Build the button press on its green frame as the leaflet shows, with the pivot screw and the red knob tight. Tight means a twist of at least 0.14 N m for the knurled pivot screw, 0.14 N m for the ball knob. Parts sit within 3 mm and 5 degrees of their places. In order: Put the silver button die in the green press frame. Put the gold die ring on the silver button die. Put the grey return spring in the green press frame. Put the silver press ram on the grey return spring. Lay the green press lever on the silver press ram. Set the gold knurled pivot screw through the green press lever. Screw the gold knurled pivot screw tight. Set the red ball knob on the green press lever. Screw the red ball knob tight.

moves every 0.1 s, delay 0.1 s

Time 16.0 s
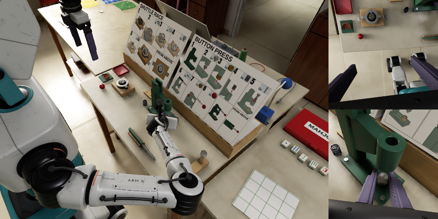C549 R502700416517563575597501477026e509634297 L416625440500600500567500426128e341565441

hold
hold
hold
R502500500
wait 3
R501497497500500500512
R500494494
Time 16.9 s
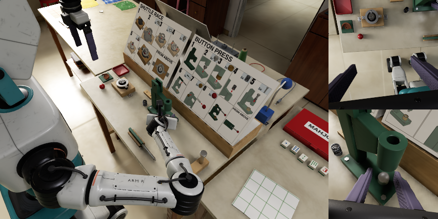C549 R502701416517563575597501477050e509634297 L416625440500600500567500426128e341565441

R499490490499501500500
R496490487
R496493483
R496497480
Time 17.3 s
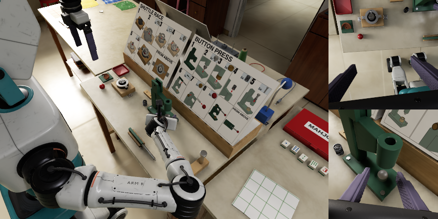C549 R501697412518564575597501476062e510631293 L416625440500600500567500426128e341565441

R497499477
R497500475
R497500474
R498501474
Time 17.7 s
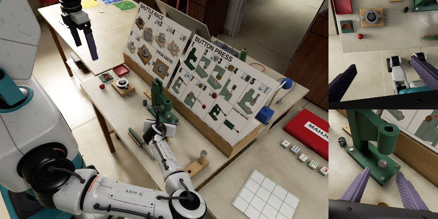C549 R500696402517564575597501477062e508631283 L416625440500600500567500426128e341565441

R498501476
R497501479
R498502484
R498504488
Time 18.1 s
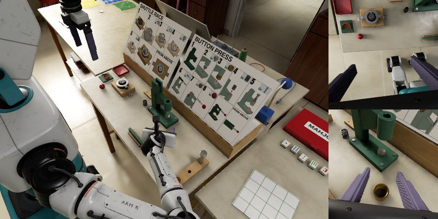C549 R499697391517564575597501477062e505630272 L416625440500600500567500426128e341565441

R499510492
R499516494
R499516496
R500513498
